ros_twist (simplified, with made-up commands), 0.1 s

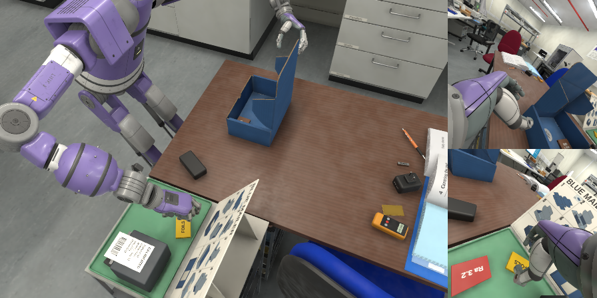R 406 -394 792, 1 -1 -100, 88 48 0, 31, tips 15 15 115, 15 78 116, 6 44 74, -10 40 65. L 461 324 892, 3 -91 -42, -100 -4 1, 52, tips 15 -14 124, 21 -81 126, 4 -80 125, -12 -81 122. Base. Camera 768 -765 1771, -29 52 -80, 90 44 -4

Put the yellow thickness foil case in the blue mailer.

right_twist: {linear: {x: 0.016, y: -0.037, z: -0.016}, angular: {x: 0.01, y: 0.00, z: 0.09}}
right_gripper: {position: 0.022}
right_thumb: {thumb_x: 0.011, thumb_y: 0.065, thumb_z: -0.011}
right_index: {index_x: 0.011, index_y: -0.063, index_z: -0.011}
right_middle: {middle_x: 0.000, middle_y: 0.000, middle_z: -0.019}
right_ring: {ring_x: 0.000, ring_y: 0.000, ring_z: -0.019}
left_twist: {linear: {x: 0.000, y: 0.000, z: 0.000}, angular: {x: 0.00, y: 0.00, z: 0.00}}
left_gripper: {position: 0.052}
left_thumb: {thumb_x: 0.000, thumb_y: 0.000, thumb_z: 0.000}
left_index: {index_x: 0.000, index_y: 0.000, index_z: 0.000}
left_middle: {middle_x: 0.000, middle_y: 0.000, middle_z: 0.000}
left_ring: {ring_x: 0.000, ring_y: 0.000, ring_z: 0.000}
cmd_vel: {linear: {x: 0.000, y: 0.000}, angular: {z: 0.00}}
